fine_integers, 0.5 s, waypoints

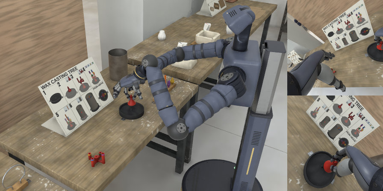R 601 48 895, 0 0 -100, 100 1 0, 7, tips 15 34 124, 25 56 126, 5 56 125, -10 43 56, -22 42 51. L 537 303 1075, 0 0 -100, -100 0 0, 96, tips 15 12 123, 21 -106 124, 4 -106 125, -13 -107 122, -28 -104 102. Base. Camera 160 1525 1887, 20 -82 -54, -97 -24 0
60055,4838,89533,22082,22272,-2,738,1530,3388,12400,2510,5614,12580,501,5638,12521,-999,4305,5585,-2182,4153,5111,53741,30328,107533,22222,-22197,-3,9600,1503,1198,12309,2111,-10566,12424,395,-10619,12530,-1256,-10691,12154,-2815,-10437,10222,0,0,0

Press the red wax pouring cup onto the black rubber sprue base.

59858,6295,87804,22213,22227,-3,0,1829,6019,11303,2048,4059,11921,505,4407,11880,-1050,4168,5666,-2137,4130,5140,53768,30287,107576,22217,-22201,2,9600,1502,1197,12309,2112,-10566,12424,394,-10619,12530,-1257,-10691,12154,-2816,-10437,10222,-3,0,-10
